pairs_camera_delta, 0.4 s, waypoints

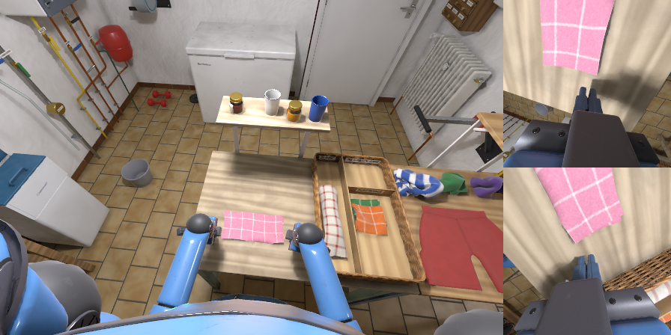R 166 285 861, -2 37 93, 31 -88 36, 6. L -154 264 877, 2 38 92, -10 92 -38, 6. Base. Head 6 54. Camera 918, 0 -59 -81

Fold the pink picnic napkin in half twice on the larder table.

R: position x=-4 y=-17 z=+11 rotation rx=-0.7 ry=+5.8 rz=+11.8 grip=-6 | L: position x=+9 y=-1 z=+4 rotation rx=-2.6 ry=+0.0 rz=+0.0 grip=-6 | base forward=+0 left=+0 turn_left=+0.0
